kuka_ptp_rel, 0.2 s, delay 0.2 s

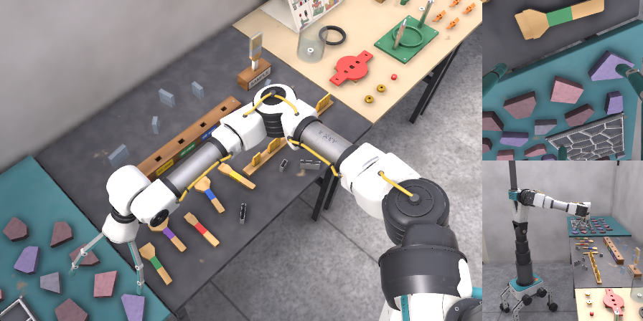R joints 72 51 -83 102 75 -60 -38, 666 -186 88, 28 31 -91, -1 95 32, 175, tips 0 -99 198, 83 48 200, -83 48 200. Torso joints 368. Base. Camera 307 160 1188, 5 -53 -84, -100 -10 0

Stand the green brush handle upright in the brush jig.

PTP_REL {A1 1.07, A2 -0.53, A3 0.73, A4 -0.40, A5 1.16, A6 -5.89, A7 -8.48}
